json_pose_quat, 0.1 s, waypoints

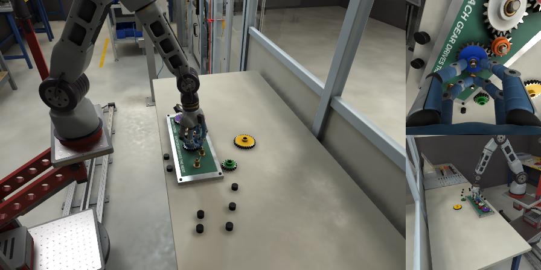R 662 -218 899, 5 -9 -99, 91 41 0, 20, tips 19 -18 147, 18 19 147, -18 6 143, -18 -6 144. Base. Camera 358 -970 1548, 33 73 -60, 91 -41 0
{"arm": {"position": [0.662, -0.218, 0.899], "rotation": [0.044, 0.544, 0.837, -0.027], "gripper": 0.020, "thumb": [0.019, -0.018, 0.147], "index": [0.018, 0.019, 0.147], "middle": [-0.018, 0.006, 0.143], "ring": [-0.018, -0.006, 0.144]}, "base": [0.000, 0.000, 0.000]}

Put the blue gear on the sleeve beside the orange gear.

{"arm": {"position": [0.662, -0.218, 0.901], "rotation": [0.045, 0.544, 0.837, -0.027], "gripper": 0.022, "thumb": [0.019, -0.019, 0.146], "index": [0.018, 0.020, 0.146], "middle": [-0.018, 0.008, 0.143], "ring": [-0.018, -0.008, 0.142]}}
